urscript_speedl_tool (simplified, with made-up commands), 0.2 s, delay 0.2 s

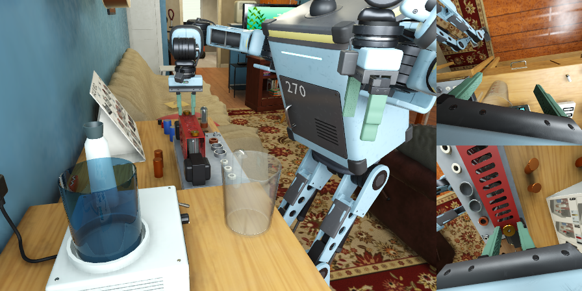R -107 311 1003, 0 100 0, -99 0 -11, 33. L 240 164 485, 0 100 0, -15 0 -99, 110. Base. Camera 496, 0 40 92, 100 -1 0

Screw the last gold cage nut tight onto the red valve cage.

right: speedl(in_tool([0.002, 0.000, 0.000, -0.01, -0.01, -2.11]), a=5)
right: rq_move(177)
left: speedl(in_tool([0.000, 0.000, 0.000, 0.00, 0.00, 0.00]), a=5)
left: rq_move(0)
set_base([0.000, 0.000, 0.00])
